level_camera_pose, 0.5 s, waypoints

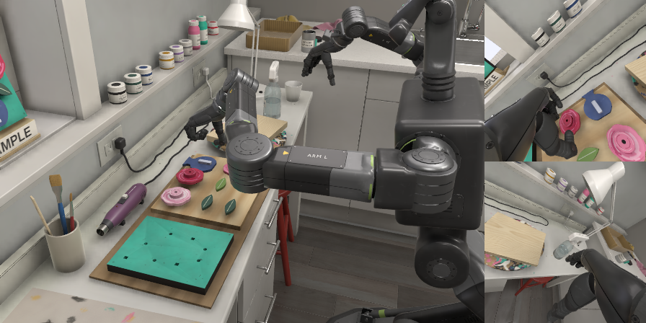R 254 516 1452, 0 100 0, -66 0 75, 96, tips 15 -12 123, 21 106 124, 4 106 125, -13 107 122, -28 104 102. L -99 606 1146, -2 100 0, 95 2 -32, 31, tips 16 -15 107, 16 -79 107, 6 -44 75, -10 -40 66, -21 -39 59. Base. Camera 1500, 0 50 87, 100 -1 0
R563629613500600500434500575096t500500500i500500500m500500500r500500500l500500500 L475652536498600500595502468031t500500500i500500500m500500500r500500500l500500500 B500500500

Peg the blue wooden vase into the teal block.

R564629613500600500434500575096 L473669553497600501595504469031
